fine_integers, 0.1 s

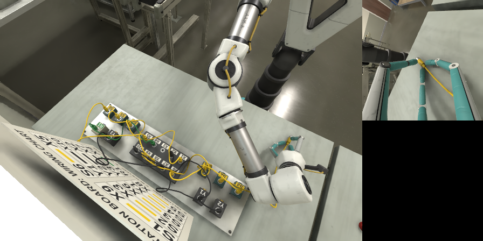R 371 121 15, -77 13 -62, 61 -10 -78, 23, tips 0 -22 199, 13 7 200, -14 7 199. Base. Camera 771 -139 688, -40 -22 -89, -46 89 -2
37119,12059,1548,-17964,-15177,7365,2256,0,-2246,19938,1328,715,19957,-1365,734,19940,0,0,0

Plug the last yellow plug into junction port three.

37217,12017,1384,-17972,-15180,7363,2273,0,-2228,19934,1358,936,19948,-1335,860,20021,-3,5,-1
